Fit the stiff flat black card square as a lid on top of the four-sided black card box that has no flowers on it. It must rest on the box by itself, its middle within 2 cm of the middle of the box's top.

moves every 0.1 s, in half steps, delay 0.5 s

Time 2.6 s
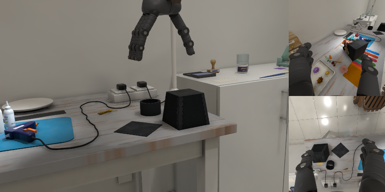C513 R510512427500600500408500460126t500425645i523574647m500574647r477574647e553418361 L287510392542528586587514453126t500576645i523426647m500426647r477426647e311480272

hold
R500504500e500504500 L500504500
R500514500e500516500 L500516500e500516500
R500530500e500530500 L500530500e500530500
R500542500e501554494 L500542500e500540500
R500552500e500586484 L500552500e503544503
R500550500e499582485 L500550500e503542503
R500544500e499556496 L500540498e500540500
R500538500e500536502 L500536498e499540498
R500540500e500538502 L500540500e500542500
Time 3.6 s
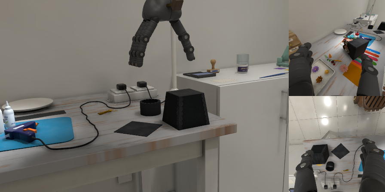C513 R510516427500600500408500460126t500425645i523574647m500574647r477574647e553422361 L287515392542528586587514453126t500576645i523426647m500426647r477426647e311483272

R500540500e500540502 L500542500e500542500
R500540500e500542500 L500542500e500542500
R500540500e500538500 L500540500e500540500
R500536500e500524506 L500534500e499540498
R500524500e500488518 L500524498e495534495
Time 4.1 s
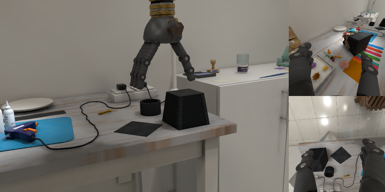C513 R510529427500600500408500460126t500425645i523574647m500574647r477574647e553440359 L287527392542528586587514453126t500576645i523426647m500426647r477426647e311495273

Re501480515
hold
hold
hold
hold
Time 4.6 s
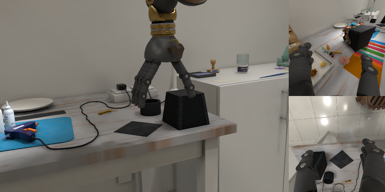C513 R510540427500600500408500460126t500425645i523574647m500574647r477574647e553450359 L287538392542528586587514453126t500576645i523426647m500426647r477426647e311506273

R498504501500506502500
R497508503501512504500
R497512505503518505500 L500500500
R496514507503522505500
R494516509504528509500
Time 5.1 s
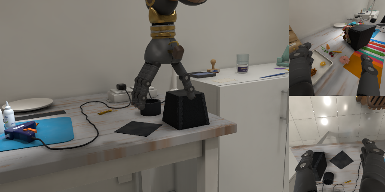C513 R510540427500600500408500460126t500425645i523574647m500574647r477574647e553447361 L287539392542528586587514453126t500576645i523426647m500426647r477426647e311509272

R491518510504532509500
R491518512504534509500
R491520512504534509500
R493520511504532509500
R491518510506532510500
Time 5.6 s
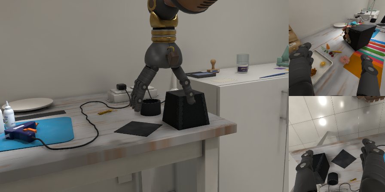C513 R508543428496600502403496475126t500425645i523574647m500574647r477574647e553455358 L287539392542528586587514453126t500576645i523426647m500426647r477426647e311509272

R493518513506534510500
R493518513504534509500
R491520512504534509500
R491520510506534510500
R491518510506534510500
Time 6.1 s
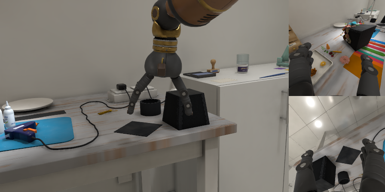C513 R506548431488599508401488506126t500425645i523574647m500574647r477574647e551463355 L287539392542528586587514453126t500576645i523426647m500426647r477426647e311509272

R491518510504532509500
R491520510503532511500
R491520512506534510500
R491518512504534509500
R489518510504534509500
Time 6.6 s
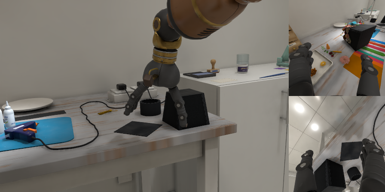C513 R503554435483597518411477539126t500425645i523574647m500574647r477574647e550471352 L287539392542528586587514453126t500576645i523426647m500426647r477426647e311509272

R491518510506534510500
R491518510506532510500
R491520510504532509500
R491520510504532509500
R491516510504530509500
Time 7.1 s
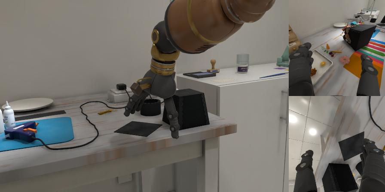C513 R501559438481595526428469562126t500425645i523574647m500574647r477574647e547478349 L287539392542528586587514453126t500576645i523426647m500426647r477426647e311509272

R494514509504526507500
R494510507503520505500
R497508505501514502500
R500504502501508502500
hold
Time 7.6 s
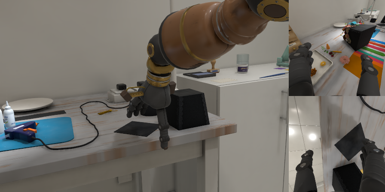C513 R499564441482592535453461579126t500425645i523574647m500574647r477574647e543486346 L287539392542528586587514453126t500576645i523426647m500426647r477426647e311509272

hold
hold
R498512500
R498526500
R498534501
